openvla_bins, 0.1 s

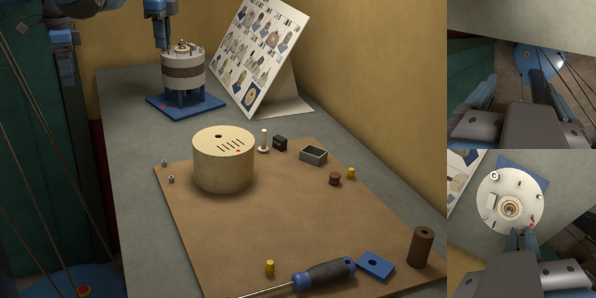R -163 -288 1219, 1 86 51, -34 49 -81, 16. L -401 -193 1168, 1 86 51, 28 49 -83, 94. Base. Camera 1406, -1 -86 -51

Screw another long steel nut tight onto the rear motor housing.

128 128 128 128 93 107 44 128 128 128 128 128 128 255 128 128 128
